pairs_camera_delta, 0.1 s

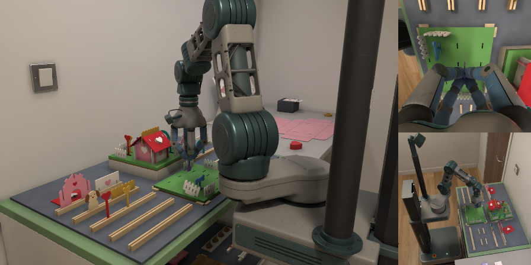R -32 70 1056, 0 96 27, -18 -27 95, 3, tips 0 -11 157, 12 0 157, 0 11 157, -12 0 157. Base. Camera 470, 0 -96 -27

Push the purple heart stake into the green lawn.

position x=+37 y=-3 z=+34 rotation rx=+0.2 ry=+0.1 rz=-0.3 grip=-3 thumb thumb_x=+0 thumb_y=+13 thumb_z=-7 index index_x=-18 index_y=+0 index_z=-12 middle middle_x=+0 middle_y=-21 middle_z=-13 ring ring_x=+20 ring_y=+0 ring_z=-12
